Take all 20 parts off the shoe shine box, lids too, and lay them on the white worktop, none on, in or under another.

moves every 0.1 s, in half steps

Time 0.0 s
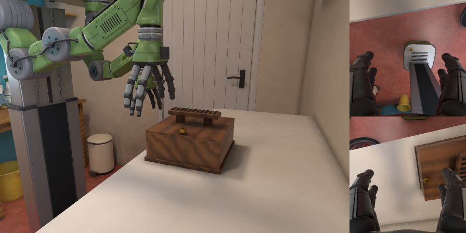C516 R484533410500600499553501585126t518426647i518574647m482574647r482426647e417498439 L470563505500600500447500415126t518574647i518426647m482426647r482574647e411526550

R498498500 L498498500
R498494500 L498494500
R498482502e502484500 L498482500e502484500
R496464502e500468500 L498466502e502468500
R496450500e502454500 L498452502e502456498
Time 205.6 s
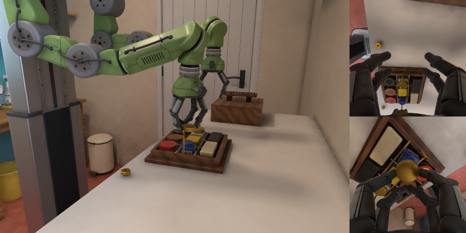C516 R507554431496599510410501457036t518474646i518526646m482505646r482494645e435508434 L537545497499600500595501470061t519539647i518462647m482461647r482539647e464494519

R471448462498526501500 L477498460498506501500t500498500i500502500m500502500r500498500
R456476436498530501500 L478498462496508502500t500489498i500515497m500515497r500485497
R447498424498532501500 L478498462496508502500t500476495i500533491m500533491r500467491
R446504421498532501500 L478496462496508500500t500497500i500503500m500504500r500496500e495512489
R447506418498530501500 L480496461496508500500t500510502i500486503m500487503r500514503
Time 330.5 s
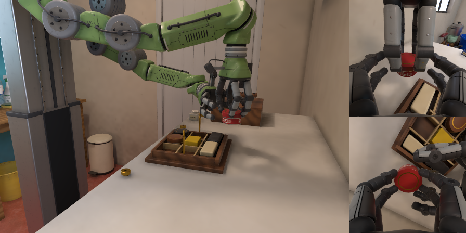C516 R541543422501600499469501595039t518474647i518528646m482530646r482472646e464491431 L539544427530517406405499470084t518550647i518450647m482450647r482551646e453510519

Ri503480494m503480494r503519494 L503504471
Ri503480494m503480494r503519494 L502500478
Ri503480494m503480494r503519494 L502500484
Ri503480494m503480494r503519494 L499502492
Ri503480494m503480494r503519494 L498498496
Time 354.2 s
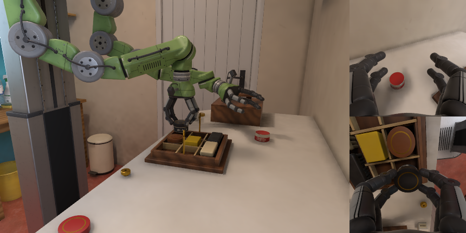C516 R505563465500600500410500544040t519473646i518529646m482529646r482472646e430514448 L571550473558528424421499439085t518551647i518449647m482449647r482551647e460512528

R497440497
R501434493
R506440489498502501500
R516454476498512501500
R523468462500520500500
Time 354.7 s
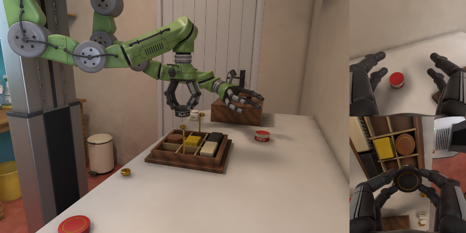C516 R507548462501600499412501547040t519473646i518529646m482529646r482472646e434506448 L570550473558528424421499439085t518551647i518449647m482449647r482551647e460512528

R530480453500524500500
R533486450500522500500
R535486449500522500500
R535486449499522498500
R535488449499524498500
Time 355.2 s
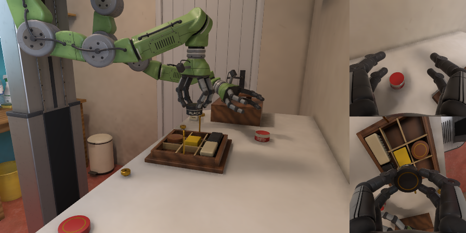C516 R517544449500600500423500564040t519473646i518529646m482529646r482472646e442502443 L571550473558528424421499439085t518551647i518449647m482449647r482551647e460512528

R535490449499524498500 L495496498
R535492449499524498500 L485494491499504498500
R537492448500526500500m501483495r501516496 L472492484497506499500
R538492450500528500500 L457488474497510499500
R538494450499530498500 L446488468497514499500
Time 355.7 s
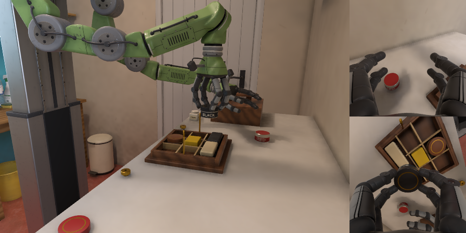C516 R528543436499600500441500581040t519473646i518529646m482529646r482472646e452497438 L565549470555527421418499442085t518551647i518449647m482449647r482551647e456513528

R537496453498530496500 L443486465497514497500
R536498455499530498500 L443484465495514498500
R532498461499528498500 L443480467495516498500
R528496467499524498500 L444482469495516498500
R522498476499518498500t499510497i501484495m501484495r501516496 L443484467495516498500
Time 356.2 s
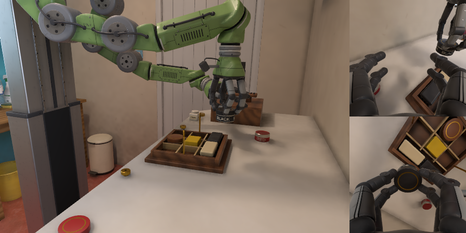C516 R537543425499600499464500593040t519473646i518529646m482529646r482472646e461490432 L551545461545523414411499454085t518551647i518449647m482449647r482551647e448513527

R515498483501512497500 L441488468495516498500
R506498493501506497500 L441490468495516498500
L441492468497514497500
R496498500499500498500 L447492470497514497500
L457490474495512498500
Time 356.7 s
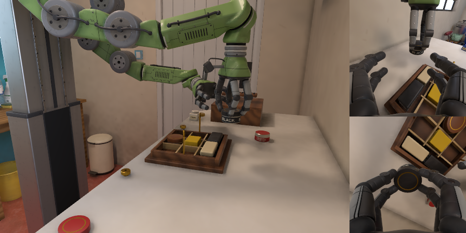C516 R540543422500600500469500595040t518472646i518528646m482529646r482471646e463489431 L536542452534519408406499465085t518551647i518449647m482449647r482551647e441514528

L471490482497508499500
L479494485497506499500
R498498501 L488496492
L495498498500502500500
hold
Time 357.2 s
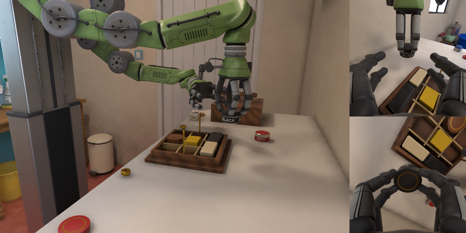C516 R540543422500600500469500595040t518472646i518528646m482529646r482471646e463489431 L531541449530517406405499470085t518551647i518449647m482449647r482551647e440514528

hold
hold
hold
L501500491
L504500479
L508502467
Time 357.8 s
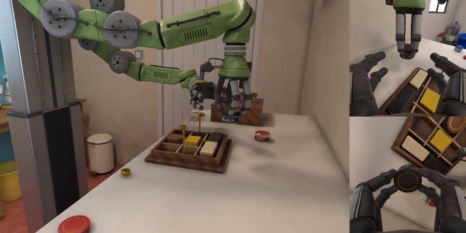C516 R540543422500600499469501595040t518472646i518528646m482529646r482471646e463489431 L532541446530518406405499470085t518551647i518449647m482449647r482551647e441514527

L512502461
L513502458
L511502459
L509504459
L509502459
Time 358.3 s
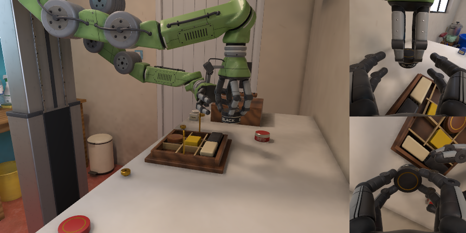C516 R540543422500600499469501595040t518472646i518528646m482529646r482471646e463489431 L536542434529517406405499470085t518551647i518449647m482449647r482551647e447515523

L507502458
L507504458e526492479
L505504464
L505502470
L504502479
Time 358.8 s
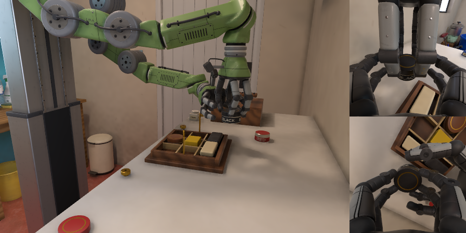C516 R540543422500600500469501595040t518472646i518528646m482529646r482471646e463489431 L539544425529517406405499470085t518551647i518449647m482449647r482551647e453514518

L502502484
L499502492
L498498496
hold
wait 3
Lm500520500r500480500
